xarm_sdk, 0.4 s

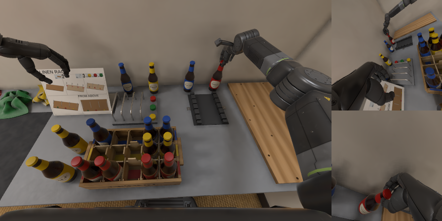R 748 -326 1007, 12 -1 -99, 98 -13 12, 20, tips 15 31 124, 21 67 125, 3 65 126, -13 60 121, -27 62 110. L 443 380 1144, 5 -7 -100, -57 82 -9, 40, tips 15 -19 125, 21 -74 125, 4 -74 126, -13 -75 122, -28 -76 110. Base. Head 0 52. Camera 74 1 1429, 61 0 -79, 0 -100 0
right.set_servo_cartesian([748.4, -326.1, 1006.5, 173.1, -0.2, 82.4])
right.set_gripper_position(180)
right.move_thumb(15.4, 30.6, 123.8)
right.move_index(20.7, 66.9, 125.1)
right.move_middle(3.3, 65.0, 125.7)
right.move_ring(-12.8, 60.3, 121.3)
right.move_little(-27.5, 62.1, 109.7)
left.set_servo_cartesian([443.1, 380.5, 1144.0, -175.0, -0.2, -145.3])
left.set_gripper_position(354)
left.move_thumb(15.2, -19.2, 124.5)
left.move_index(21.2, -74.4, 125.5)
left.move_middle(4.0, -74.0, 125.6)
left.move_ring(-12.6, -74.5, 121.6)
left.move_little(-27.8, -76.2, 109.5)
base.move(0.0, 0.0, 0.0)
head.move(0.0, 51.5)

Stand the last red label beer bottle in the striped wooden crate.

right.set_servo_cartesian([747.7, -326.7, 1047.4, 173.0, -0.2, 82.4])
right.set_gripper_position(41)
right.move_thumb(15.6, 45.1, 119.3)
right.move_index(20.7, 59.2, 123.2)
right.move_middle(4.4, 58.3, 123.3)
right.move_ring(-12.9, 60.2, 121.3)
right.move_little(-27.4, 62.1, 109.7)
left.set_servo_cartesian([443.3, 380.2, 1144.1, -175.0, -0.2, -145.3])
left.set_gripper_position(355)
left.move_thumb(15.5, -19.6, 124.5)
left.move_middle(4.0, -74.0, 125.5)
left.move_ring(-12.6, -74.6, 121.6)
left.move_little(-27.8, -75.6, 109.5)
base.move(0.0, 0.1, 0.0)
head.move(-0.1, 51.6)
